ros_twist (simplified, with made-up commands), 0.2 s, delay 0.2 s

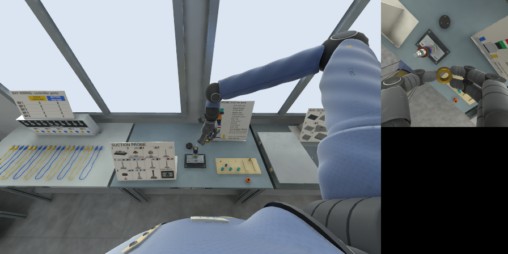R 607 -204 257, 0 0 -100, 55 -83 0, 25, tips 0 -26 158, 15 21 161, -15 22 160. Base. Head -9 48. Camera 136 -20 947, 66 -10 -75, -16 -99 0

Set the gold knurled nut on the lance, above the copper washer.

twist: {linear: {x: -0.014, y: 0.116, z: 0.063}, angular: {x: 0.00, y: 0.03, z: 0.58}}
gripper: {position: 0.011}
thumb: {thumb_x: 0.000, thumb_y: 0.000, thumb_z: 0.000}
index: {index_x: 0.000, index_y: 0.000, index_z: 0.000}
middle: {middle_x: 0.000, middle_y: 0.000, middle_z: 0.000}
cmd_vel: {linear: {x: 0.000, y: 0.000}, angular: {z: 0.00}}
head: {pan: 0.00, tilt: 0.00}
